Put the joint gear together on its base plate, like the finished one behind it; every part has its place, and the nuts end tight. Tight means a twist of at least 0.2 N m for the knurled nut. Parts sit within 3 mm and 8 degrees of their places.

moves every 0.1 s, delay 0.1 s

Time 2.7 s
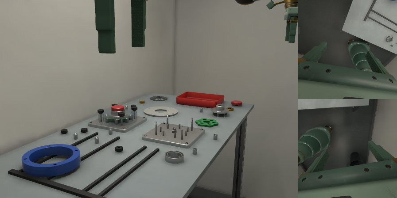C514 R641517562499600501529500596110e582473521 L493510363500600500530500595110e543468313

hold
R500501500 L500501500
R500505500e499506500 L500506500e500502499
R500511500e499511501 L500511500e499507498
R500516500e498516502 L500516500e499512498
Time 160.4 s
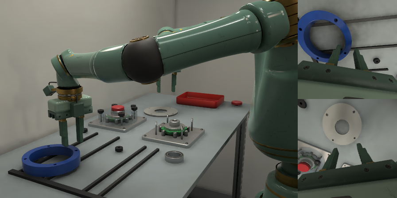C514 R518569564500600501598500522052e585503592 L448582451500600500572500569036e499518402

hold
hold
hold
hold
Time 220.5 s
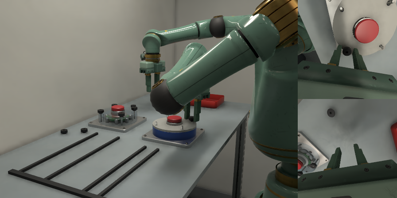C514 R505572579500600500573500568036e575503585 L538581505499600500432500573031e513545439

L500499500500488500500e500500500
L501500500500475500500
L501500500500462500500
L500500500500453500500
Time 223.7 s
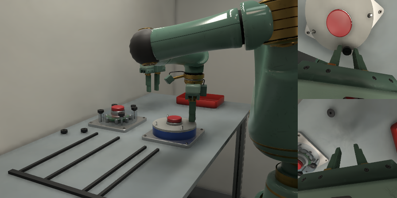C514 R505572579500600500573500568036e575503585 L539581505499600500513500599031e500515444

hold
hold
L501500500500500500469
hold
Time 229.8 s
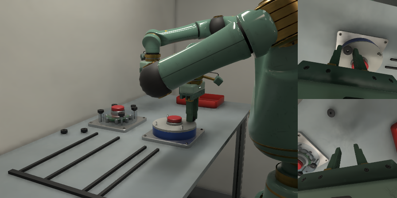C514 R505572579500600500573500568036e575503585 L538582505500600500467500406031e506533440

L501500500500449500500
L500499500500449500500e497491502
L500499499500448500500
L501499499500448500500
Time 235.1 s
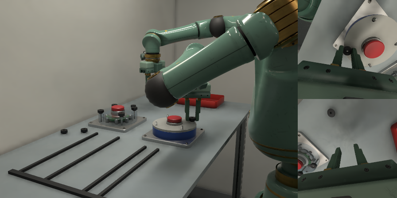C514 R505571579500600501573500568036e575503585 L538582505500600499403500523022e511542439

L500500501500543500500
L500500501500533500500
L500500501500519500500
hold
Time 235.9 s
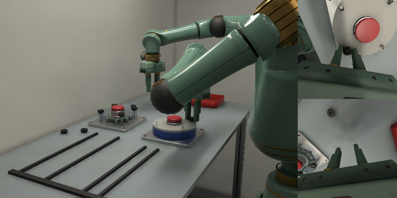C514 R505572579500600500573500568036e575503585 L538582505499600499432500573035e513545440

L501499499501488500500e500501499
L501499499501475500500
L501500500500461500500
L500500500500453500500e493489501
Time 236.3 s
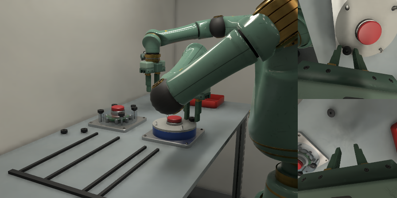C514 R505571579500600501573500568036e575503585 L538582505500600500416500554031e512543439

L500500499500449500500
L500499499500448500500
L500500499500448500500e494491501
L500500500500449500500
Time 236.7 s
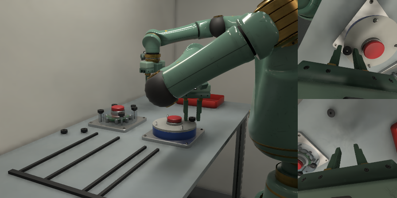C514 R505571579500600501573500568036e575503585 L538582505500600499402500481031e509539439

L501499500500450500500
L501499500500450500500e495490501
L501499500500449500500
L501499499500448500500
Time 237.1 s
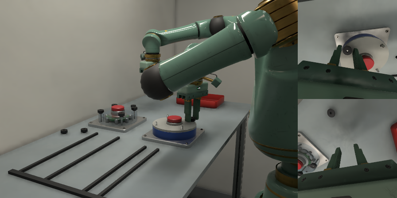C514 R505571579500600501573500568036e575503585 L538582505500600499441500419031e507534440

L501499499500448500500e495491501
L500500500500449500500
L500500500500449500500
L500499500500448500500
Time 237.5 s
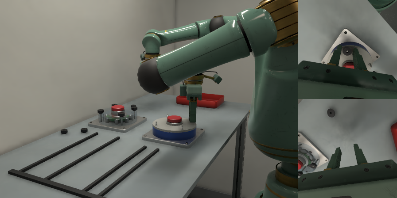C514 R505572579500600500573500568036e575503585 L538582504500600500514500401031e505530441

L501499500500449500500e497492502
L500500500500449500500
L500500500500449500500
L500499500500449500500
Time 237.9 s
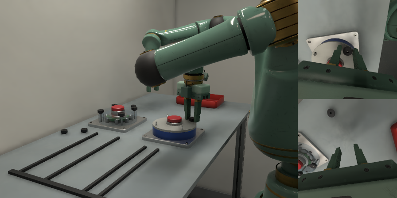C514 R505572579500600500573500568036e575503585 L538582504500600500579500438031e503526442

L501499499500449500500e498492501
L501500499500449500500
L501500499500448500500
L501499500500449500500
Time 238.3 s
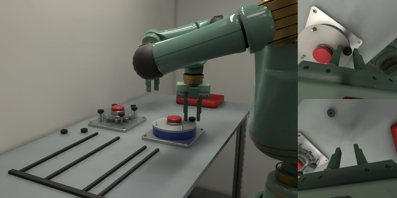C514 R505571579500600500573500568036e575503585 L538582504500600500600500510031e502522442

L501499500500449500500e498493502
L500499500500448500500
L500499500501449500500
L500499500501451500500
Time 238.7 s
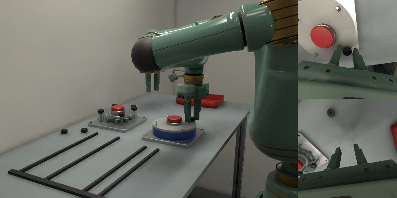C514 R505572579500600501573500568036e575503585 L538582504499600500565501576031e501518443

L501500499500458500500
L500499499500467500500e499496501
L500499500500481500500
hold
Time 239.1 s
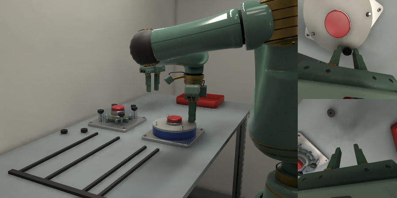C514 R505572579500600500573500568036e575503585 L539582505499600500514500599031e500515444

hold
L501499500500500500469
hold
hold
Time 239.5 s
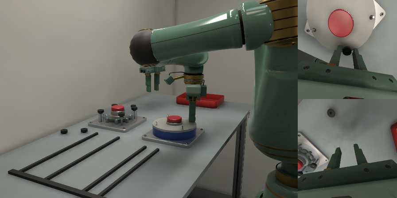C514 R505571579500600501573500568036e575503585 L539582505499600500512500599023e501515444

hold
L500500500500503500500
L501500500500513500500
L501500500500525500500
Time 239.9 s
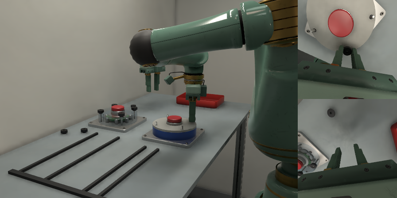C514 R505571579500600501573500568036e575503585 L539582504499600500520501598023e501515444

L501500500500538500500
L501500500500547500500
L501500500500551499500e502512496
L501499500500551499500
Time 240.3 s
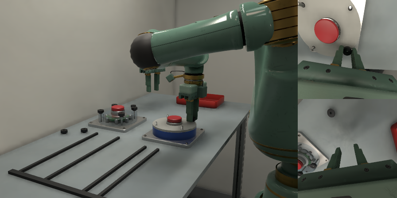C514 R505571579500600500573500568036e575503585 L539582504500600500575500566023e501519443

L501499500500551500500
L501499499500551500500e503511497
L501499500500551500500
L500499500500551500500
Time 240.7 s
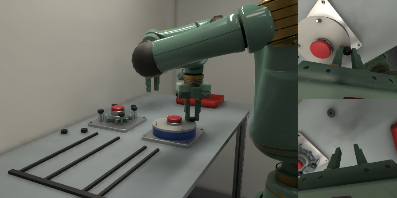C514 R505572580500600500573500568036e575503585 L538582504500600500600500497023e502523442

L500499500500552500500
L500499500500551500500e503511497
L500499500500551500500
L500499500500552500500
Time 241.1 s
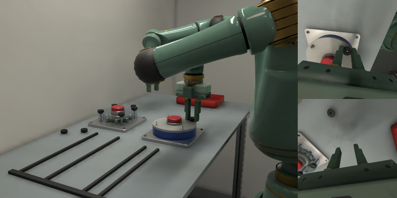C514 R505572579500600500573500568036e575503585 L538582504500600500570500429023e504527441

L500499500500552500500
L500499500500551500500e505512498
L500499500500551500500
L500499501500551500500
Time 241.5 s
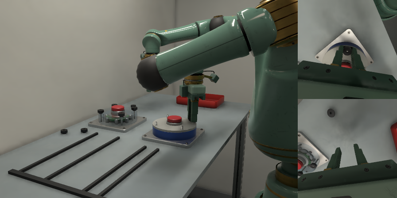C514 R505571579500600500573500568036e575503585 L538582504500600499501499400023e505532440

L500499501500552500500
L500499501500551500500e505512498
L500499501500551500500
L500500501501551500500
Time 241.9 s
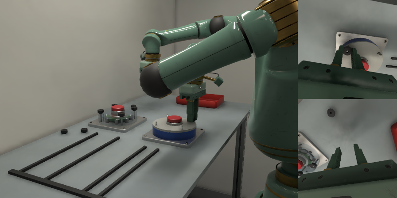C514 R505572579500600501573500568036e575503585 L538582505500600499431499427022e507536440

L500500501501551500500
L500500501500551500500e507512498
L500500501500551500500
L500500500500550500500
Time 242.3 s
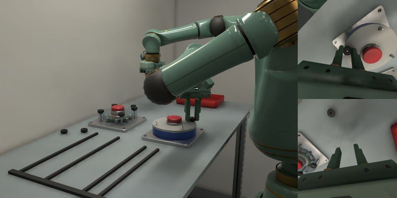C514 R505571579500600501573500568036e575503585 L538582505500600499400500494022e510540440

L500500500500552500500e508513498
L500500500500550500500
L500500500500543500500
L500500500500533500500
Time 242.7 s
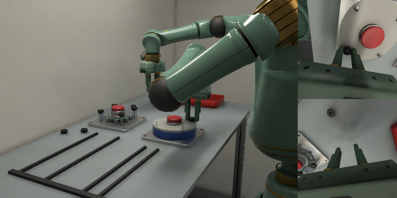C514 R505571579500600500573500568036e575503585 L538582505499600499421500561022e513544439

L500500500500519500500
hold
hold
hold
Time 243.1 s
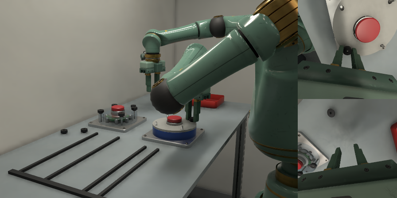C514 R505571579500600501573500568036e575503585 L539582505499600499432500574022e513545439

L500500500500499499515
L500500500500499499509
hold
hold
